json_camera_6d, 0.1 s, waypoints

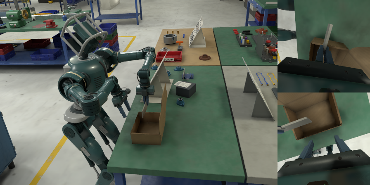R -72 117 1587, 41 86 32, -30 46 -84, 70. L 49 69 1708, 8 88 47, 97 3 -23, 5. Base. Camera 986, -8 -88 -46
{"right": {"position": [-0.072, 0.117, 1.587], "rotation": [0.862, -0.243, -0.445, -0.302, 0.458, -0.836], "gripper": 0.070}, "left": {"position": [0.049, 0.069, 1.708], "rotation": [0.215, -0.471, 0.855, 0.973, 0.032, -0.228], "gripper": 0.005}, "base": [0.000, 0.000, 0.000]}

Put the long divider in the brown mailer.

{"right": {"position": [-0.072, 0.117, 1.588], "rotation": [0.862, -0.242, -0.445, -0.302, 0.458, -0.836], "gripper": 0.070}, "left": {"position": [0.064, 0.121, 1.648], "rotation": [0.183, -0.465, 0.866, 0.979, 0.009, -0.202], "gripper": 0.005}, "base": [0.000, 0.000, 0.001]}
